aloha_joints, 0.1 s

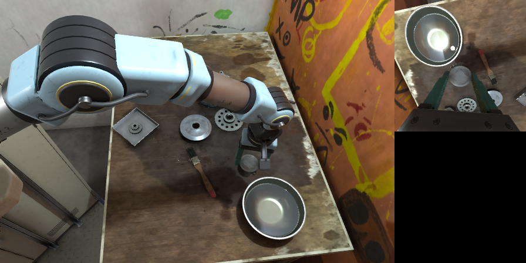R joints 44 54 7 72 -6 55 -66, 666 -553 152, 0 0 -100, -50 87 0, 54. Torso joints 705. Camera 298 -642 822, 44 33 -83, 63 -78 3
[0.763, 0.936, 0.117, 1.263, -0.113, 0.952, -1.149, 0.67, 0.705]

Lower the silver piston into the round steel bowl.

[0.827, 1.019, 0.120, 1.097, -0.119, 1.032, -1.223, 0.54, 0.705]
